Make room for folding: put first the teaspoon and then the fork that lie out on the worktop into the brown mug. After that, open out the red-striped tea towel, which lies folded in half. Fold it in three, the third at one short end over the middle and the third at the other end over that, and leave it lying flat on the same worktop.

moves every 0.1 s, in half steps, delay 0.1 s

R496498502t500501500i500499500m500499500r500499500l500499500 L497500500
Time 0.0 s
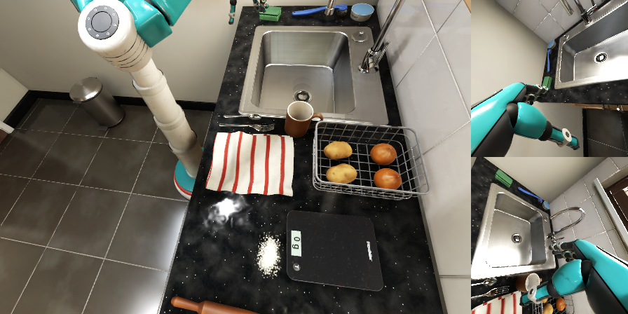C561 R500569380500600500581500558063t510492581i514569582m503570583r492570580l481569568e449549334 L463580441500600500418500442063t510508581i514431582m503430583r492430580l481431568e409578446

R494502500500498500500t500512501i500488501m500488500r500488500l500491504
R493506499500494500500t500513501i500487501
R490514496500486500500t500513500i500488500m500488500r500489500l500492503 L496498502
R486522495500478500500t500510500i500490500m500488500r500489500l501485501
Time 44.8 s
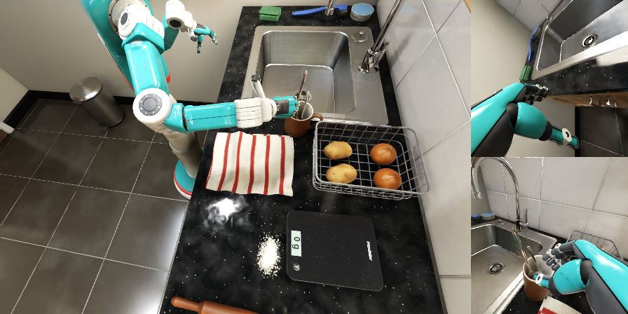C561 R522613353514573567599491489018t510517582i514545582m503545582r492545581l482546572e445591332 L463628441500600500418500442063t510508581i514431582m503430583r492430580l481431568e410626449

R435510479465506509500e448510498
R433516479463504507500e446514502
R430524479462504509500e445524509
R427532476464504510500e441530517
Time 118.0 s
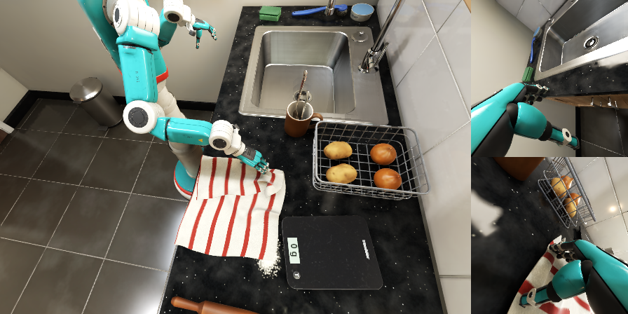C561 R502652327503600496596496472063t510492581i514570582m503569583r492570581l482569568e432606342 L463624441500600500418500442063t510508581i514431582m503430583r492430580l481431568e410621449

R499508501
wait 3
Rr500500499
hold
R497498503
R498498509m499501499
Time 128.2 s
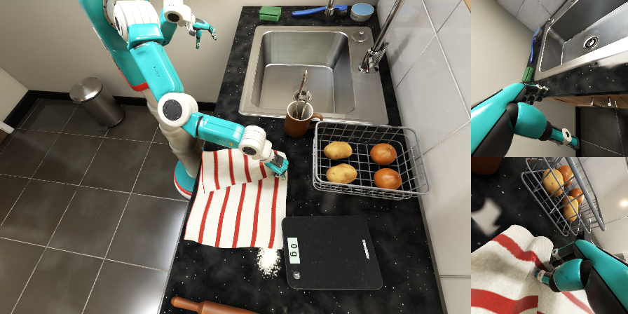C561 R519651320495600499595505470000t510521582i515530582m502531583r492528581l482554572e455603344 L463624441500600500418500442063t510508581i514431582m503430583r492430580l481431568e410621449

hold
Rl500498500
R497498500
hold
R499498501l500499500
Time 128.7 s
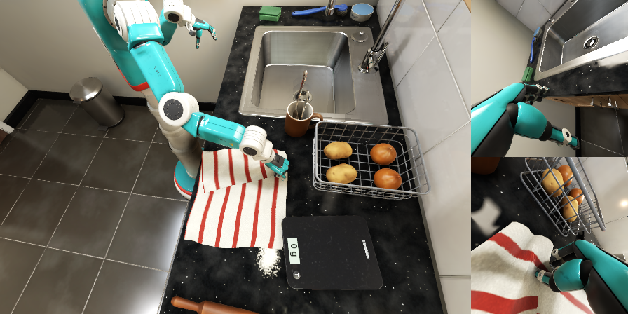C561 R520651320495600499595505470000t510521582i515530582m502531583r492528581l482551572e456603344 L463624441500600500418500442063t510508581i514431582m503430583r492430580l481431568e410621449

R499498501l500499500
hold
R497496500l500499500
R499496501
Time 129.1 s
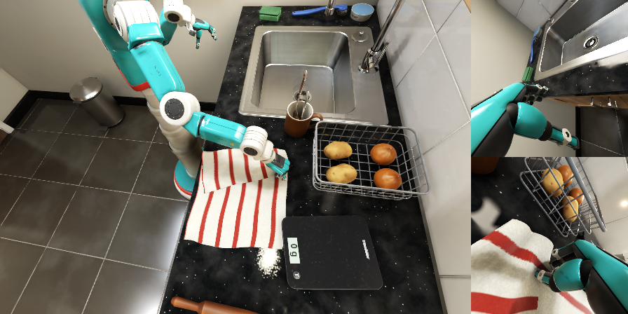C561 R520651320495600499595505470000t510521582i515530582m502531583r492528581l482550572e456602344 L463624441500600500418500442063t510508581i514431582m503430583r492430580l481431568e410621449

R500498500
Rl500499500
hold
hold
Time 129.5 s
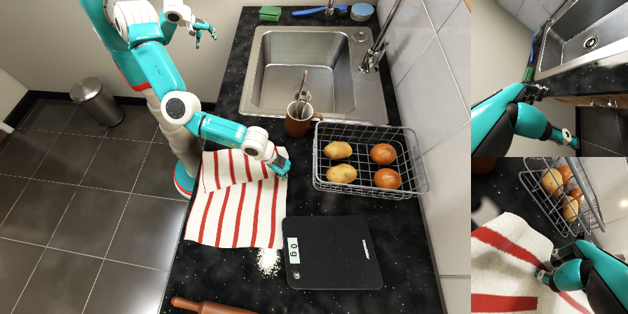C561 R521651320495600499595505470000t510521582i515530582m502531583r492528581l482549572e457602344 L463624441500600500418500442063t510508581i514431582m503430583r492430580l481431568e410621449

R496494499500500497500l500499500
R494492495497498492500
R494490489495494485500
R492486485493492478500l500499500
R491484481490492475500
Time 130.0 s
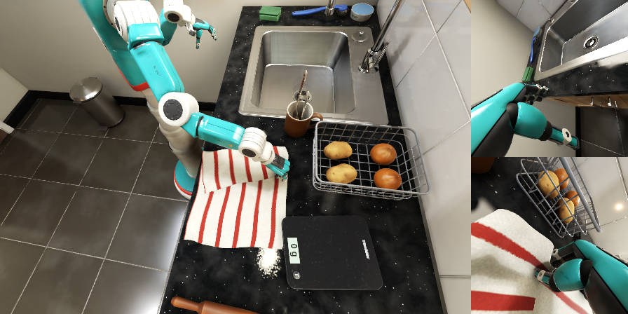C561 R520650318503600497596497473000t510521582i515530582m502531583r492528581l482548572e453603343 L463624441500600500418500442063t510508581i514431582m503430583r492430580l481431568e410621449

R491486481492494476500
R494488486494496480500
R494492492495498487500
R494494497
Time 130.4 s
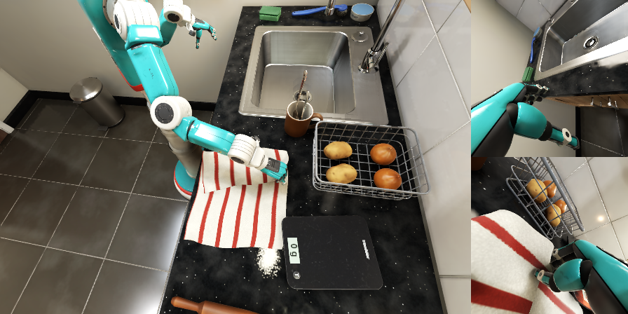C561 R520648314518598492595480477000t510521582i515530582m502531583r492528581l482547572e449604342 L463624441500600500418500442063t510508581i514431582m503430583r492430580l481431568e410621449

hold
hold
hold
R497498497497500497500
R497496494496500496500
